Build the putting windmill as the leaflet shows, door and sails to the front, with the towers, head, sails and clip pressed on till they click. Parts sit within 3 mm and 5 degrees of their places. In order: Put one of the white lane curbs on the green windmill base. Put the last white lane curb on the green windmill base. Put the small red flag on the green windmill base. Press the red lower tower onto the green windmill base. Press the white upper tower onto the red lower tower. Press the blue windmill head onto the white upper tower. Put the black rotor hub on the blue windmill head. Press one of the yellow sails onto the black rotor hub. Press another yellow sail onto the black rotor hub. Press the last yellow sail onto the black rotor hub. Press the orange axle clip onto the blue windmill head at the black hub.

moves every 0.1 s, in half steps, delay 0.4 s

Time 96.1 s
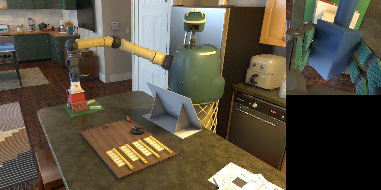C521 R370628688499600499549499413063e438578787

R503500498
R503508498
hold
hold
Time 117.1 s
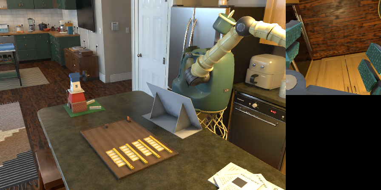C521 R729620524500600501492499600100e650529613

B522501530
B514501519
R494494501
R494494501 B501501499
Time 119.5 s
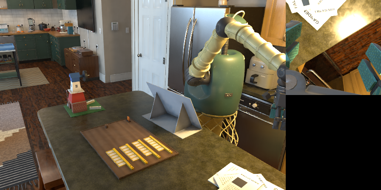C521 R641620487500600501538499592100e617529597

B501501426
B501501429
B501501434
R503498501 B501501440
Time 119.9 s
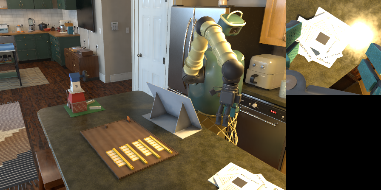C521 R588620496501600500560499580100e591529609

B501501446
B501501453
B501501460
R502500499 B501501467
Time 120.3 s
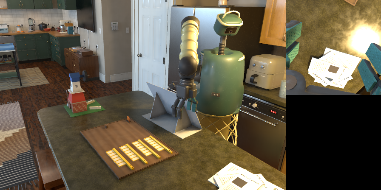C521 R546620513501600500575499566100e571529624

B500501474
R503500498 B500501482
R505498497 B501501491
hold
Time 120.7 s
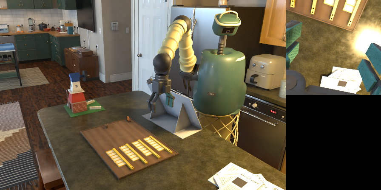C521 R521620528501600500583499556100e560529636

hold
hold
hold
hold
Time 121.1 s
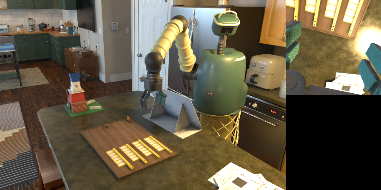C521 R513620534501600500586499552100e556529641

hold
R503518498500500500460 B500500500
R507542496500500500460
R510572490500498500460
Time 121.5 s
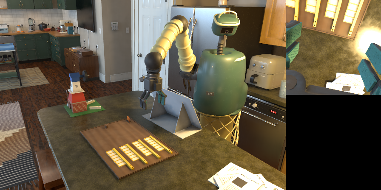C521 R513620534501600500586499552100e556529641

R513594486500498500460
R515612485500498500470e490536465
R514618488e487542464
R515622490498498501500e490544462
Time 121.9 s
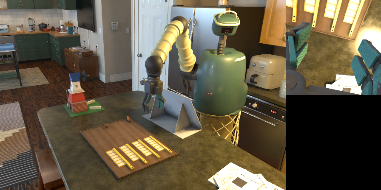C521 R514626534501600500586499552066e556530639

R517620493
R515608494500498500500
R511590496
R505564497498498501500
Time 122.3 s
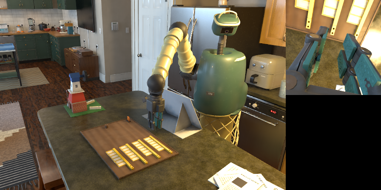C521 R517650530501600501585499553028e555538632

R500542500
R498518501
R501506502
hold
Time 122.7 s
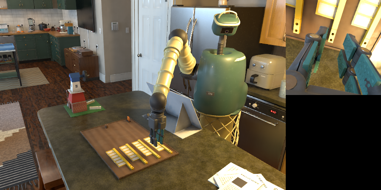C521 R519673529501600501584499554028e554548624

hold
R500498500
hold
hold
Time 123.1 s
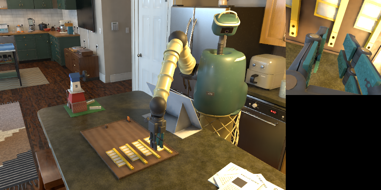C521 R519676529500600500584500555028e553550622

R498498501
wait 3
R504520500
R509542500
R510556497e489530483
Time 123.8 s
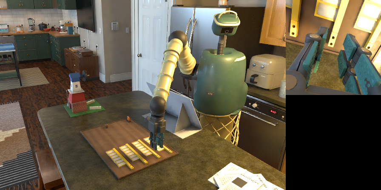C521 R519676529500600500584500555028e553550622

R507554496499500498500e487530484
R503542498e492524486
R503526498e497516490
R502512499
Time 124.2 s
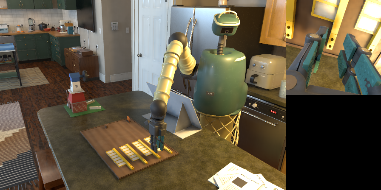C521 R520682529500600500584500555028e553552620

R502504499
hold
hold
hold
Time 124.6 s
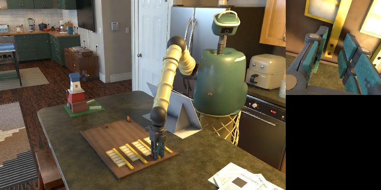C521 R521690528501600500584499555028e551557618

R500500500500500500472
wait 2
R501498502
R501496502
R501482502
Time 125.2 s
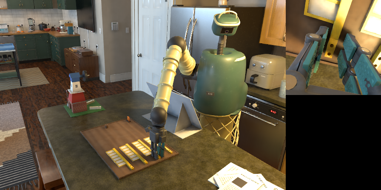C521 R521690528501600500584499555025e551558617

R499468503
R500462500
R502468499
R501480497
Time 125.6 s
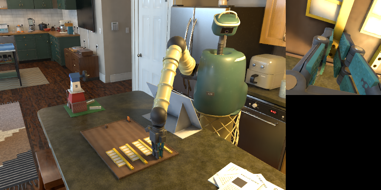C521 R521690529501600500584499555012e551557618

hold
hold
hold
hold
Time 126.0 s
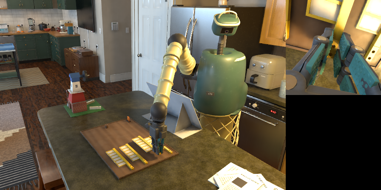C521 R521683529501600499584499555012e552554620

R499476503
R494450506
R479422521499494503500e492454539
R462412539497484504500e480440559
R436420563493466508500e466430578
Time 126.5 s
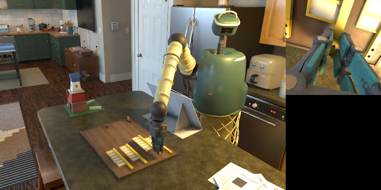C521 R521683528501600500584499555012e552553620

R418438582489448513500e449430594
R412448585488432520500e442434605
R413452583487420526500
R416458579488416532500
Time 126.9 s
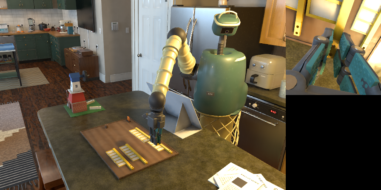C521 R517668533499600498581502559012e551544628

R418462580490416535500
R420464583495418540500e455464612
R422462587497420543500
R423464588498422547500
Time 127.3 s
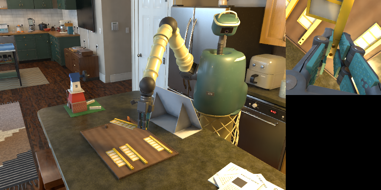C521 R498656550489598486543517589012e539530650

R426468589500426550500
R426470589505428554500
R426470589507432558500
R435474580510446554500
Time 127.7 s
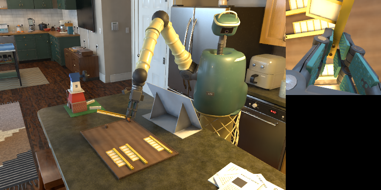C521 R478647570474591467469525592012e527520681

R447478569512458546500
R454478562513462543500e609478412
R449480572515462547500e610494389
R440484586517460555500e599516369
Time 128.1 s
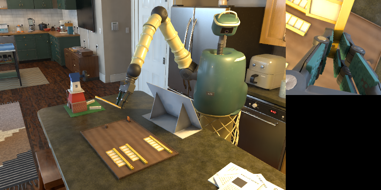C521 R463642587463580453425504566012e530515692

R436484595522460564500e578538361
R436482602527460570500e555556360
R437482608533462576500
R437488613537464578500
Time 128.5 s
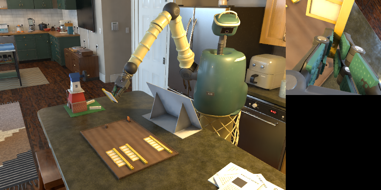C521 R452638602454570446412471538012e550510677

R438496615539470579500
R441504615544476579500
R448506616547480577500
R457508616550484578500
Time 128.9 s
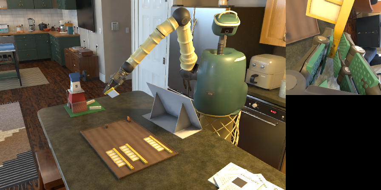C521 R439634624440555442431427501012e561520651

R460510618552488577500
R459514619553494576500
R455514621556498572500
R456514618557500569500e390634492
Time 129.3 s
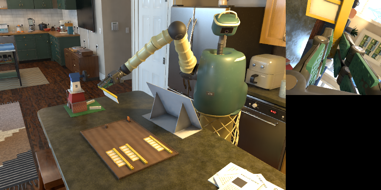C521 R427633649427536442484408464012e551540632

R455516621551502563500e386614522
R453518634542506550500e379604546
R448518620528506535500e393586555
R438512578515504519500
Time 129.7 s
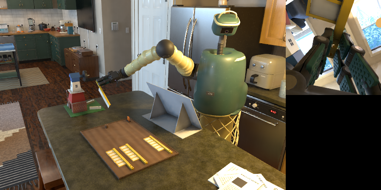C521 R419634674417516447532435431012e532567621

R441508533505502509500
R458504503
R475504491
R487504493
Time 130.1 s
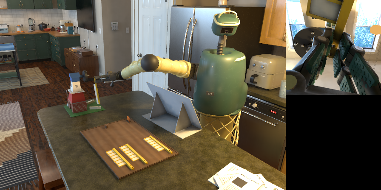C521 R409637699413501450548476416012e509589629

R494502497
hold
hold
hold
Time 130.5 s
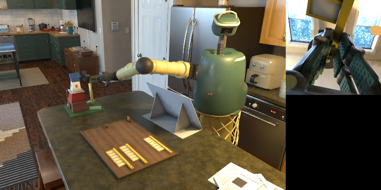C521 R399638702413498451549480415012e503593633

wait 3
R504498500
hold
R502498499
hold
hold
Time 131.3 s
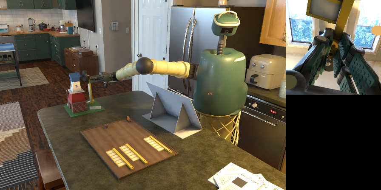C521 R398639702413499451548479415012e503593633

R496496497502500499500
R493492495
R493494495
R495496496
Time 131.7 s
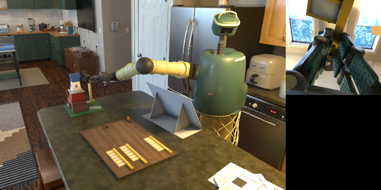C521 R398639702413499451548479415012e503593633

R499498498
hold
hold
R496498497
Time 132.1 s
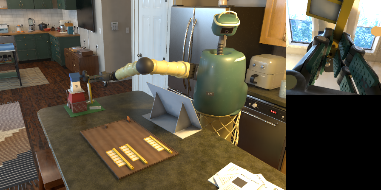C521 R397638701413499451548480415012e503593632

R492500498
R491500496
R495498496
hold
R502498499
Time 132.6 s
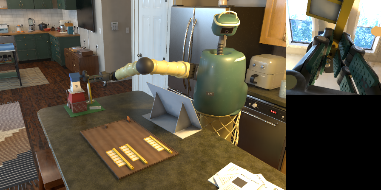C521 R396638700413499451548480415012e503593632

hold
hold
R499500498501502502500
R498498497
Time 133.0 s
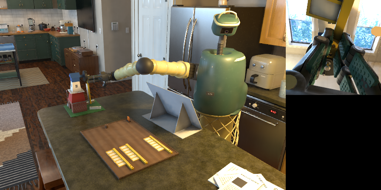C521 R395638700413499451548480415012e503594632

R494498494498502501500
R490498494
hold
hold
R499502498
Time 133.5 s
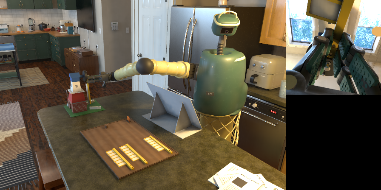C521 R395638700412499452547481414012e503594632

R504502500
R504500500
R504498500
hold
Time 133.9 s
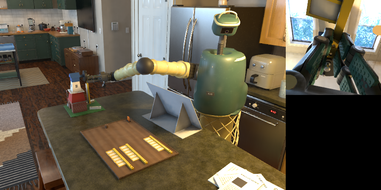C521 R394638700412498452547480414012e503594632

hold
R502498499500500500515
hold
hold
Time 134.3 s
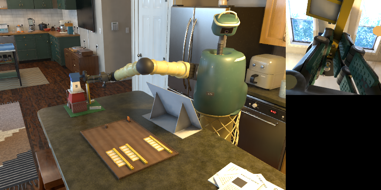C521 R395638700412499452547480414012e503594632

hold
R503498501
R512498505
R524498510
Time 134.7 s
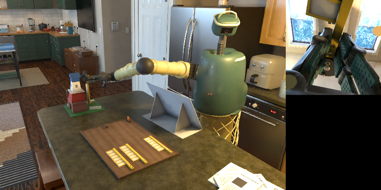C521 R395638700412499452547480414024e504594632

R545500511e505490497
R561502503497500499500
R555506456490498494500
R541512404478498489500
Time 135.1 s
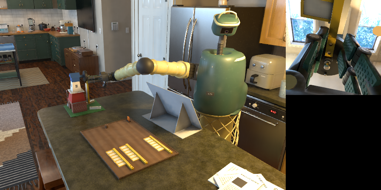C521 R395638700412499452547480414028e504593632

R527516371462500480500
R522518367449500471500e578408480
R521514374437498464500
R523512380428498460500
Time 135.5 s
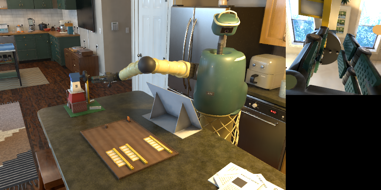C521 R406639698412499452547476415028e508590628

R524514375424498458500
R530516369424498458500e532400546
R535516369426498457500e519410556
R535516373426496457500e506424561
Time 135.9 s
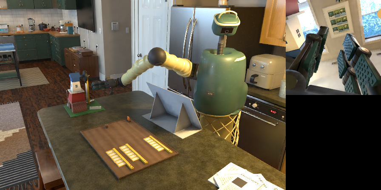C521 R411643671412498453539439431028e524573624

R531518375424496458500e488440564
R530518376424498458500e476454564
R532520377430504456500e476462559
R535520378438510454500
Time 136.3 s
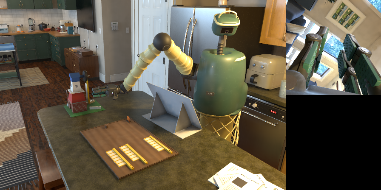C521 R417646644411498454514403478028e531552633

R538516383451522449500
R538512392464534447500
R538510403468540451500
R535510414471542456500e531492483
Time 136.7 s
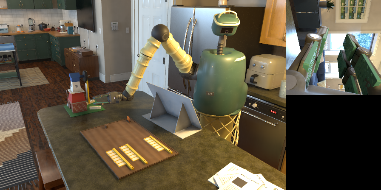C521 R424650617411500455484407533028e528542645

R533512415469544460500e481504511
R532512414465548462500e442520528
R532514414462552464500e446534510
R537516411457556464500
